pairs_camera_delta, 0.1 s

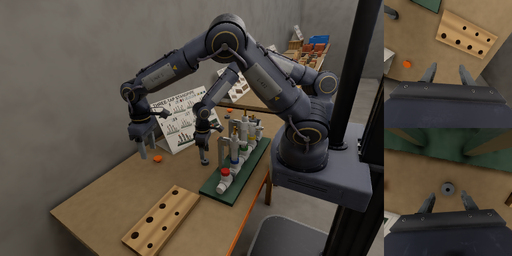R 62 123 1000, 9 89 45, -32 46 -83, 64. L -157 81 732, 9 89 45, -28 46 -84, 56. Base. Camera 628, -9 -89 -45

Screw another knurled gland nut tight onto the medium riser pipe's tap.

R: position x=+0 y=+8 z=+4 | L: position x=+0 y=+0 z=+0 | base forward=+0 left=+0 turn_left=+0.0
